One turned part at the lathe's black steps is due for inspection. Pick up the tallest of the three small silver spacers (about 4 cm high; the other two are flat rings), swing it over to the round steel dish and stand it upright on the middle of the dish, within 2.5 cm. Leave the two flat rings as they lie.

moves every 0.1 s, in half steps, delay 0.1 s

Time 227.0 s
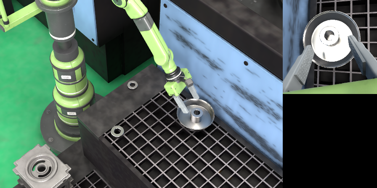C553 R549868519548582467443500418071

R467426523
R477444514
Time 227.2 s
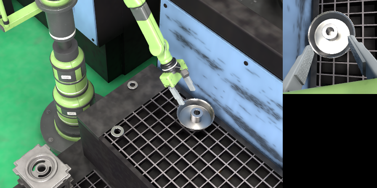C553 R545859522548582467443500418071

R487468506
hold
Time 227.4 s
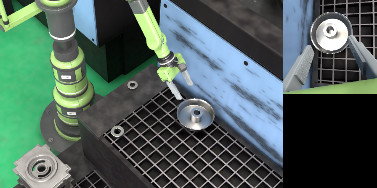C553 R543853523547582467443500418071

hold
hold
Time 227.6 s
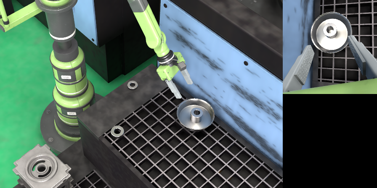C553 R543853523547582467443500418071

hold
hold
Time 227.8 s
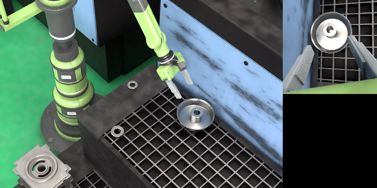C553 R543853523547582467443500418071

hold
hold
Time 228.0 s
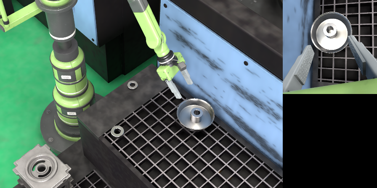C553 R543853523547582467443500418071

hold
hold
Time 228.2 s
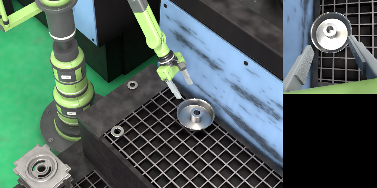C553 R543853523547582467443500418071

done
